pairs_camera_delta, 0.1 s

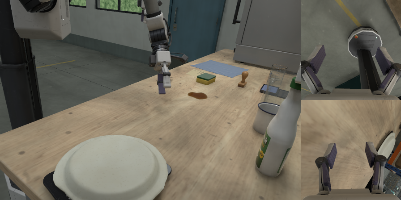R 51 -44 771, 8 96 -28, 21 -29 -93, 58. L -41 -494 1343, -8 90 42, 17 43 -89, 96. Camera 346, 8 -91 -42

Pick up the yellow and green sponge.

R: position x=+30 y=-13 z=+37 rotation rx=+8.6 ry=-4.7 rz=-3.7 | L: position x=+0 y=+0 z=+0 rotation rx=-0.1 ry=+0.0 rz=-0.1
